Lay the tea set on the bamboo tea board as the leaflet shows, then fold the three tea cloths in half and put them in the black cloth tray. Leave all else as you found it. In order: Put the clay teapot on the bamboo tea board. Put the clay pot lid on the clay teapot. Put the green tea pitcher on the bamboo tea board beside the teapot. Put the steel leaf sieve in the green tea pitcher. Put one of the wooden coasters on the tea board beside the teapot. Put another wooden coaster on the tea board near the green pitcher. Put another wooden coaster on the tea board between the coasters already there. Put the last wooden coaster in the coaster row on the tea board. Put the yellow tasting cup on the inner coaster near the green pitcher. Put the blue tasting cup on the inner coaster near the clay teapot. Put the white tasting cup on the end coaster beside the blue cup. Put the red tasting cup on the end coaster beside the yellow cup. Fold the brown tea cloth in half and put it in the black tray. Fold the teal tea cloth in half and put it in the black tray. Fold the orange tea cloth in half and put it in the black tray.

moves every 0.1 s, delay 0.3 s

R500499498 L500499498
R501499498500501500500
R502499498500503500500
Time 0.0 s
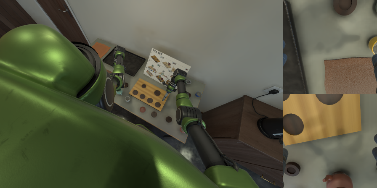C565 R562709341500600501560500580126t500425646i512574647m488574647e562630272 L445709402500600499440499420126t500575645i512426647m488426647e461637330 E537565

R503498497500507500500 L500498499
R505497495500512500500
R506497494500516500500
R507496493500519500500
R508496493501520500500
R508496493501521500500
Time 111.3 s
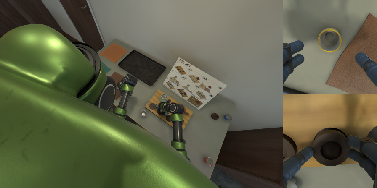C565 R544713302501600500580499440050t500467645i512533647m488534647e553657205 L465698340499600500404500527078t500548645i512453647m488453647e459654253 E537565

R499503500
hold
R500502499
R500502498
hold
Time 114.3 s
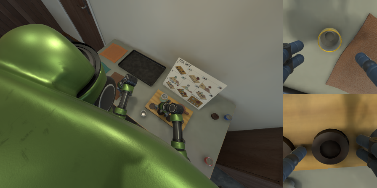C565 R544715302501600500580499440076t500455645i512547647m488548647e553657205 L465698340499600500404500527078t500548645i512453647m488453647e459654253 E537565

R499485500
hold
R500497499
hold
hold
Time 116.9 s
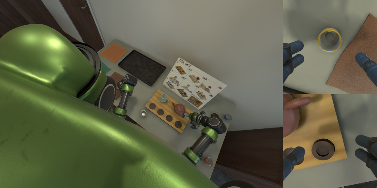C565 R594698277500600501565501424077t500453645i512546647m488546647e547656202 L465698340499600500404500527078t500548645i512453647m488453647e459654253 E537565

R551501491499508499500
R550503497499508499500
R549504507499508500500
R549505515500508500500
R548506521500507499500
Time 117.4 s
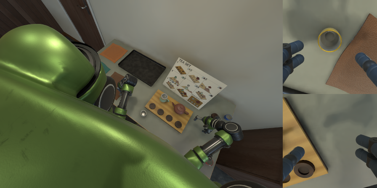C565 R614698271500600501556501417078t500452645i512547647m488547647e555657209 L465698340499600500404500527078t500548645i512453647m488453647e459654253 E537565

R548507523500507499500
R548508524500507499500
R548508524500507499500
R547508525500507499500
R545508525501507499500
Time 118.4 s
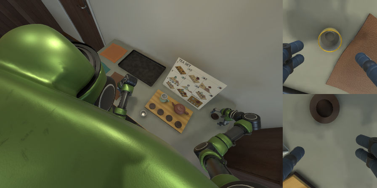C565 R656705287500600500536500407078t500452645i512547647m488547647e588648227 L465698340499600500404500527078t500548645i512453647m488453647e458654253 E537565

R507532503 L499500499
R502527500
R500519499
R499510500
hold
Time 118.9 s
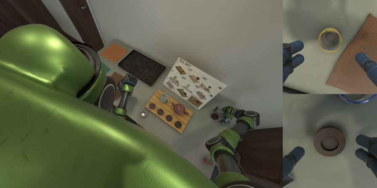C565 R667715292500600499530499405078t500452645i512547647m488547647e599640234 L465698340499600500404500527078t500548645i512453647m488453647e458654253 E537565

hold
hold
R499499499
hold
hold
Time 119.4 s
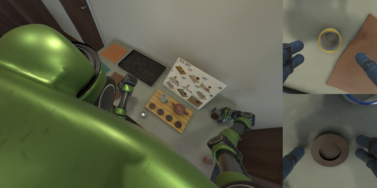C565 R667720292501600500530499405078t500452645i512547647m488547647e601639235 L465698340499600500404499527078t500548645i512453647m488453647e458654253 E537565

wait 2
R498498500t500501500i500499500m500499500
Rt500505500i500496500m500496500
Rt500503500i500497500m500497500
Rt500505500i500495500m500495500
R499499500t500505500i500495500m500495500
Rt500505500i500495500m500495500
Rt500502500i500499500m500498500
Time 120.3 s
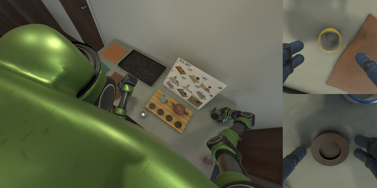C565 R667720292501600500530499405073t500455645i512544647m488544647e600639234 L465698340499600500404499527078t500548645i512453647m488453647e458654253 E537565

Rt500506500i500495500m500495500
Rt500502500i500498500m500499500
Rt500506500i500495500m500496500
Rt500505500i500495500m500495500
Rt500505500i500495500
Rt500505500i500495500m500495500
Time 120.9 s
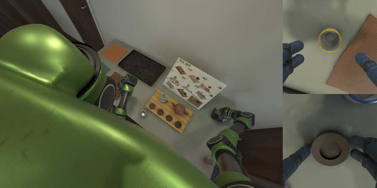C565 R667720293501600500530499405059t500462646i512538647m488538647e600639234 L465698340499600500404499527078t500548645i512453647m488453647e458654253 E537565

Rt500500499i500495500m500500499
Rt500502500i500499500m500498500
Rt500506499i500497499m500495499
Rt500511498i500495499m500493499
Rt500511498i500493499m500492499
Ri500492499m500491499
Rt500510498
R499497499
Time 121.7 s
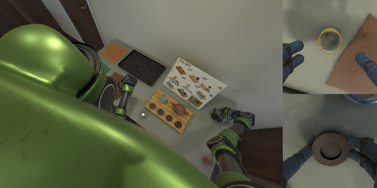C565 R667720293501600500530499405051t500467645i512533647m488535646e600639234 L465698340499600500404499527078t500548645i512453647m488453647e458654253 E537565

R498495499
R497489498500499500500
R496483496
R492479493500498500500
R486478490500497500500
R478480486500495500500
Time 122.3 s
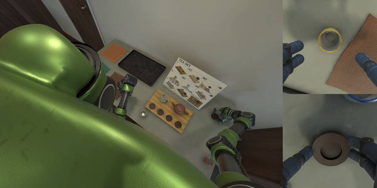C565 R667719292501600500530499405050t500467645i512533647m488535647e600640234 L465698340499600500404499527078t500548645i512453647m488453647e458654253 E537565

R470485483500494500500
R465489480500494501500
R461491479500494501500
R460492478500494501500
R461493478500494500500
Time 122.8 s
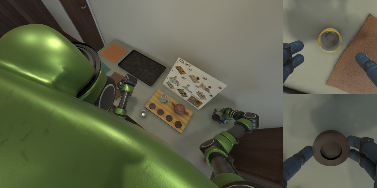C565 R661711288502600500535499406050t500467645i512533647m488535647e592645229 L465698340499600500404499527078t500548645i512453647m488453647e458654253 E537565

R461494477500493500500
R461494476500493500500
R461493476500493501500
R461493477500494501500
R462493478500494501500
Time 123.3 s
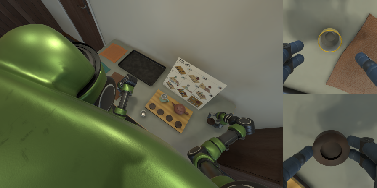C565 R645708279502600501543500410050t500467645i512533647m488535647e577653221 L465698340499600500404499527078t500548645i512453647m488453647e458654253 E537565

R462494479499494500500
R461494482499493500500
R459495486500493500500
R457497492500493501500
R455500498500493501500
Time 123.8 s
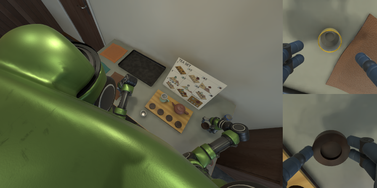C565 R629705270501600501552500414050t500467645i512533647m488535647e563656213 L465698340499600500404499527078t500548645i512453647m488453647e459654253 E537565

R454501502500493501500
R454501504500493500500
R454500505500493500500
R454500506500493500500
R455500507500493500500
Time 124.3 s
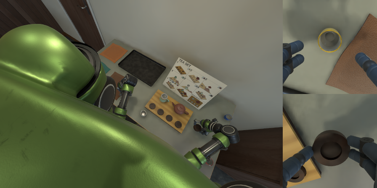C565 R612704267501600500560500420050t500467645i512533647m488535647e550657206 L465698340499600500404499527078t500548645i512453647m488453647e459654253 E537565

R456501507500493501500
R457502509500493501500
R458502513501493501500
R460502518501494500500
R462502521501495500500
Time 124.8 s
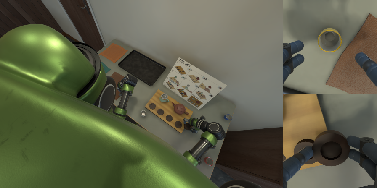C565 R595705270502600500567499426050t500467645i512533647m488535647e542656198 L465698340499600500404500527078t500548645i512453647m488453647e459654253 E537565

R464502523501496501500
R465502525500496501500
R466504525500496501500
R467506524500496500500
R472510519501497500500
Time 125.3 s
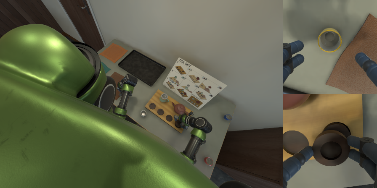C565 R576706277502600500574499433050t500467645i512533647m488535647e543655192 L465698340499600500404500527078t500548645i512453647m488453647e459654253 E537565

R480513514
R488515508501499501500
R495513504
R498508502
R499504500
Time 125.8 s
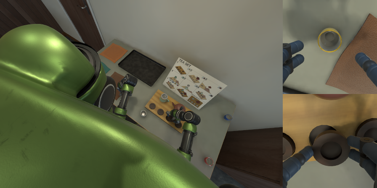C565 R564709286502600500577499436050t500467645i512533647m488535647e548656194 L465698340499600500404500527078t500548645i512453647m488453647e459654253 E537565

hold
hold
hold
hold
R500500500
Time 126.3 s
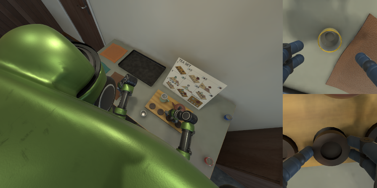C565 R562713288501600501577500437050t500467645i512533647m488535647e548656195 L465698340499600500404500527078t500548645i512453647m488453647e459654253 E537565

R500500501
R500501501
R500501501
R500502500
R500502500
R500503499
R500503499
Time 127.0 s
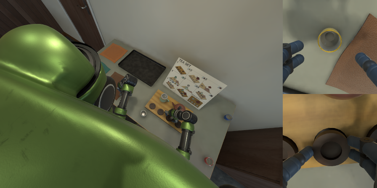C565 R562713288501600501577500437050t500467645i512533647m488535647e549656195 L465698340499600500404500527078t500548645i512453647m488453647e459654253 E537565

R500503499
R500503499
hold
R500502500
hold
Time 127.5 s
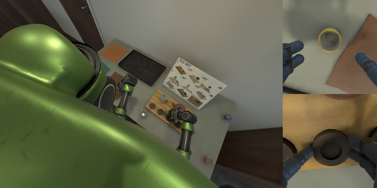C565 R563714288501600501577500437050t500467645i512533647m488535647e549656195 L465698340499600500404500527078t500548645i512453647m488453647e459654253 E537565

R500502499
hold
hold
R499501499
hold
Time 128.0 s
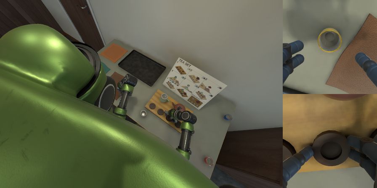C565 R563715288501600501577500437050t500467645i512533647m488535647e549656195 L465698340499600500404500527078t500548645i512453647m488453647e459654253 E537565

hold
Rt500507499i500494499m500493499
Rt500502500i500498500m500498500
Rt500499500i500501500m500501500
R500500499t500498500i500502500m500502500
Rt500498500i500503500m500503500
Ri500503500m500503500
Rt500499500
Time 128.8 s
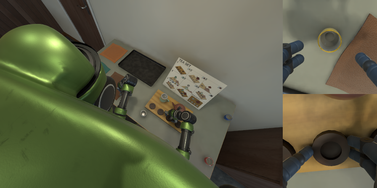C565 R563716288501600501577500437051t500466645i512533647m488535647e549656195 L465698340499600500404500527078t500548645i512453647m488453647e459654253 E537565

Ri500503500m500502500
Rt500496500i500506500m500505500
Rt500495500i500507500m500506500
R499499499m500506500
Ri500505500m500505500
Rt500495500i500506500m500505500
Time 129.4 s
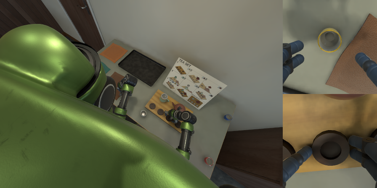C565 R563716288501600501577500437057t500463645i512537646m488538646e549656195 L465698340499600500404500527078t500548645i512453647m488453647e459654253 E537565

R500499500i500502500m500501500
R500498500m500499500
R500497500i500499500
R500494500
R500490499
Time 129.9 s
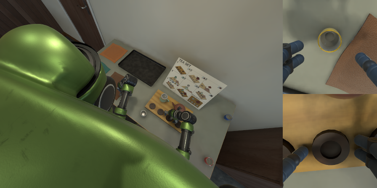C565 R562715288501600501577500437072t500457645i512545646m488546646e549656195 L465698340499600500404500527078t500548645i512453647m488453647e459654253 E537565

R500485499
R500480499
R500478499
R500483499
hold
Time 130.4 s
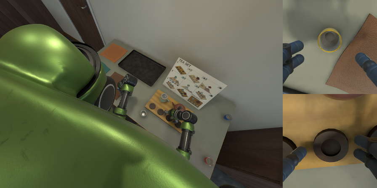C565 R563713288501600501577500437072t500455645i512544646m488544646e549656195 L465698340499600500404500527078t500548645i512453647m488453647e459654253 E537565

hold
hold
hold
hold
hold
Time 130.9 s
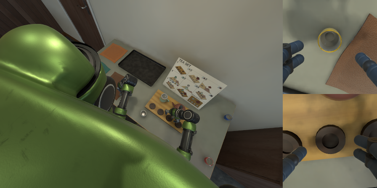C565 R563707288501600501577500437072t500455645i512544646m488544646e549656195 L465698340499600500404500527078t500548645i512453647m488453647e459654253 E537565

R500500500
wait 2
R503499498
R507498495500501500500t500499500m500501500
R514494490500502500500
R520491485500504500500t500498500i500501500
R528487480500505500500m500501500
R535485476500507499500t500498500i500502500m500502500
R540484475500508499500
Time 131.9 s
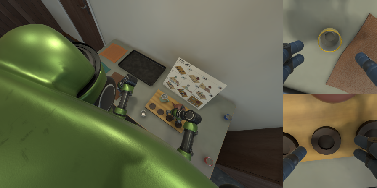C565 R566706287501600501576500436073t500455645i512544646m488544646e548656195 L465698340499600500404500527078t500548645i512453647m488453647e459654253 E537565

R543485476499508499500
R546488480499509499500i500501500
R549492485499511499500
R552496489500512500500
R553498491500512500500t500499500i500501500m500501500
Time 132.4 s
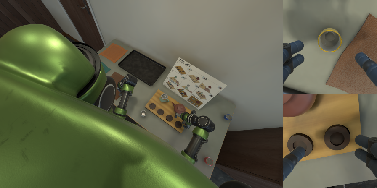C565 R581700278501600501569500428076t500453645i512546646m488546646e544655194 L465698340499600500404500527078t500548645i512453647m488453647e459654253 E537565

R554498491500512500500
R554498490499512499500
R553497490499513499500
R553497491499513499500t500499500i500501500m500501500
R552496495500513499500
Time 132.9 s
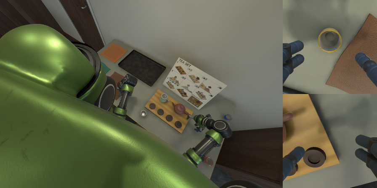C565 R603699273500600501556501417077t500452645i512547646m488547646e547656202 L465698340499600500404500527078t500548645i512453647m488453647e459654253 E537565

R552497498500513499500t500499500
R551499504500514499500i500501500m500501500
R551500508500515499500t500499500
R551501512500516499500i500501500m500501500
R551501514500516499500t500499500i500501500m500501500
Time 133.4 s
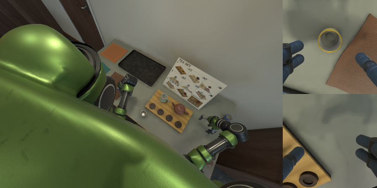C565 R623698271501600500542500409079t500451645i512547647m488547646e558657210 L465698340499600500404500527078t500548645i512453647m488453647e459654253 E537565

R550501515500516499500 L499501499
R550502515500516499500t500499500i500501500m500501500 L499502499
R551502514500516500500i500501500 L499505499
R552502514500516500500t500499500m500501500 L499507499
R552502513500516499500i500501500m500501500 L499511499
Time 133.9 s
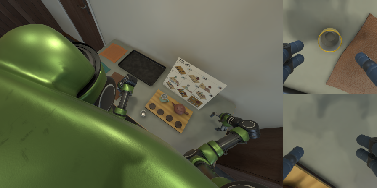C565 R646699276501600500518499402081t500451645i512548647m488548646e572654218 L465698340499600500404500528078t500548645i512453647m488453647e458654253 E537565

R551502513500516499500t500499500i500501500 L499514499
R550502513501516499500m500501500 L499517498
R550502514501516499500i500501500 L498518498
R549505514501515499500 L498520498
R547509514500514499500 L498520499
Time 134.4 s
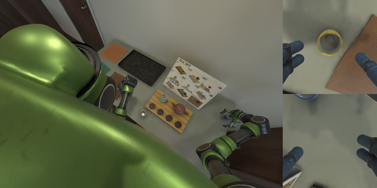C565 R666700282500600499497499400082t500450645i512549647m488549647e588648225 L465702340499600499404500528078t500548645i512453647m488453647e458654252 E537565

R541517513500511499500 L499519499
R532525511500508499500 L500517499
R519530507 L500514499
R508530503 L500511499
R501524501500501499500 L499508499
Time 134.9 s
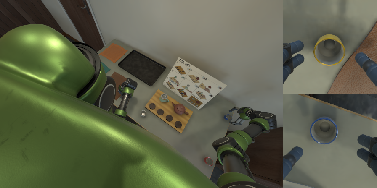C565 R686703288500600499476499403083t500449645i512549647m488549647e605636233 L465710339499600499404500528078t500548645i512453647m488453647e458654252 E537565

R499516500 L499506499
R499508500
R499503500
hold
hold
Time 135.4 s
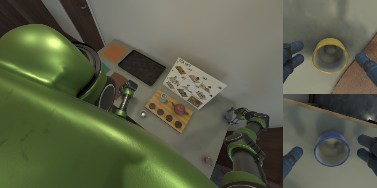C565 R692715290500600499472499404083t500449645i512549647m488549647e614627237 L465715339499600500404499527078t500548645i512453647m488453647e458654251 E537565

hold
hold
hold
L498500500
R498498500
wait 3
R498499499t500504500i500496500m500496500 L499500500t500496500i500504500m500503500
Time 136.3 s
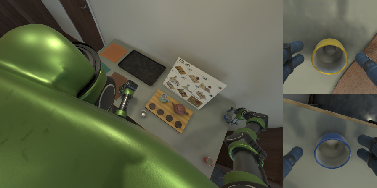C565 R691716290501600499472499404083t500449645i512549647m488549647e615626238 L465715339499600500404499528078t500548645i512453647m488453647e458654251 E537565

R497499498t500509500i500491500m500491500 L499500501t500491500i500509500m500508500
Rt500512500i500488500m500488500 Lt500489500i500511500m500511500
Rt500501500i500499500m500499500 Lt500497500i500502500m500502500
Rt500505500i500496500m500496500 Lt500498500i500502500m500502500
Ri500497500m500497500 Lt500498500i500501500m500501500
Rt500503500i500497500m500497500 Lt500494499i500505499m500505499
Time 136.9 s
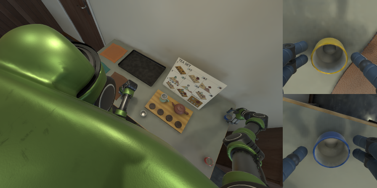C565 R691716290501600499472499404066t500458645i512541647m488541647e614627237 L465715340499600500404499528062t500540645i512461647m488460647e458654252 E537565

Rt500506500i500495500m500495500 Lt500499500i500501500m500501500
Rt500501500i500499500m500499500 Lt500495500i500504500m500504500
Rt500505500i500496500m500496500 Lt500501500i500501500m500502500
Rt500501500i500499500m500499500
Rt500504500i500497500m500497500 Lt500496500i500504500m500504500
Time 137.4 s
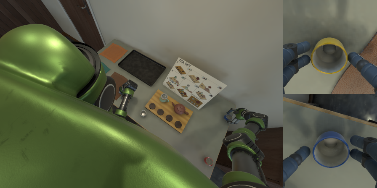C565 R691716290501600499472499404059t500462646i512538647m488538647e614628237 L465715340499600500404499527057t500537645i512463647m488462647e458654252 E537565

Rt500503500i500497500m500497500 Li500505500m500505500
Rt500505500i500495500m500495500 Lm500505500
Rt500505500i500495500m500495500 Lt500495500i500505500m500505500
Rt500505500i500495500m500495500 Lt500495500i500505500m500505500
Rt500505500i500495500m500495500 Lt500501500i500505500m500501500
Rt500502500i500498500m500499500 Lt500498499i500502499m500502499
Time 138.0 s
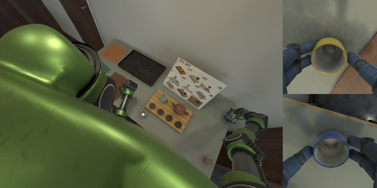C565 R691716290501600499472499404049t500467646i512533647m488533647e614628237 L465715340499600500404499527047t500532645i512468647m488468647e458654252 E537565

Rt500506498i500496499m500496499 Lt500493499i500504499m500505499
Rt500510497i500493498m500493498 Lt500488497i500506498m500507498
Rt500511497i500492498m500492498 Lm500507499
Ri500491498m500491498 Li500508499m500508499
Lt500491498
Lm500509498
